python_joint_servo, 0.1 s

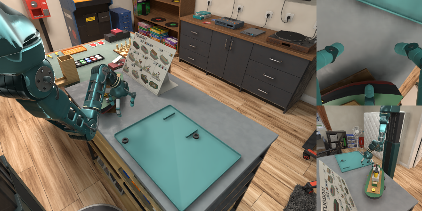R joints -38 18 106 -31 -96 -138, 442 215 916, 0 1 -100, -97 25 0, 101, tips 0 -56 153, 48 28 153, -56 32 152. Torso joints 706. Base. Camera 42 -527 1586, 52 58 -63, 75 -67 0
arm.servo_j([-0.670, 0.314, 1.857, -0.537, -1.679, -2.410])
arm.gripper.move(0.101)
arm.move_thumb(0.000, -0.056, 0.153)
arm.move_index(0.048, 0.028, 0.153)
arm.move_middle(-0.056, 0.032, 0.152)
torso.move(0.706)
base.move(0.000, 0.000, 0.000)

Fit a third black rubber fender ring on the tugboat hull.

arm.servo_j([-0.688, 0.321, 1.838, -0.551, -1.679, -2.399])
arm.gripper.move(0.112)
arm.move_thumb(0.000, -0.057, 0.153)
arm.move_middle(-0.070, 0.040, 0.149)
